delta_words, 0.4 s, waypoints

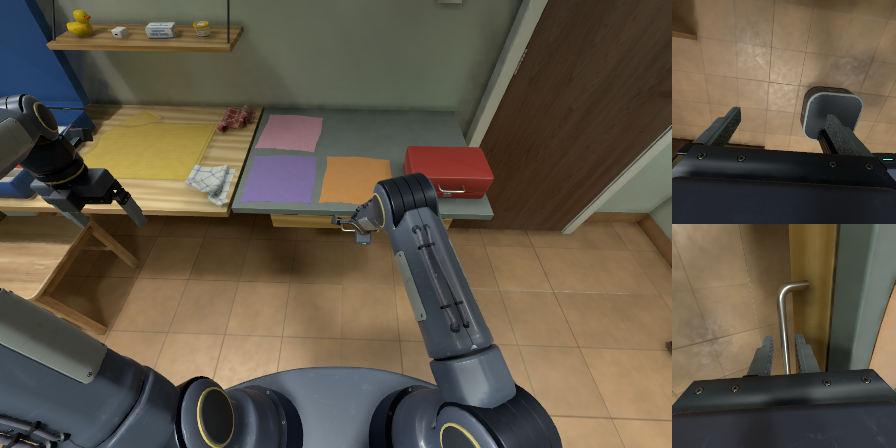R 89 820 608, 2 88 47, 2 -47 88, 28. L -458 463 370, 0 100 0, 100 0 0, 110. Base. Head 0 52. Camera 1536, 0 79 61, 100 0 0

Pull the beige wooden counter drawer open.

R left 1 down 3 away 1 tipaway 0 close 28 L right 0 tipaway 0 E500500
